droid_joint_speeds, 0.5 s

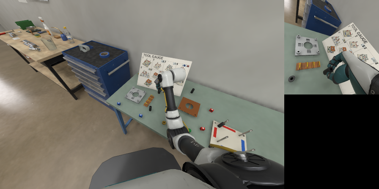R joints 26 7 108 12 -97 -4, 530 -249 1003, 1 0 -100, 99 14 1, 12, tips 15 32 124, 24 59 126, 6 58 125, -10 42 57, -22 41 51. Torso joints 402. Base. Head -12 48. Camera 74 -20 1502, 65 -14 -75, -21 -98 0

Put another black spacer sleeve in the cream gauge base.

[-0.01, 0.00, 0.01, 0.00, 0.00, 0.00, 1.00, 0.002, 0.003, 0.000, -0.001, -0.002, -0.001, 0.000, 0.000, 0.000, 0.000, 0.002, 0.000, 0.000, 0.000, 0.000, 0.000, -0.007, 0.000, -0.072, 0.00, 0.00]
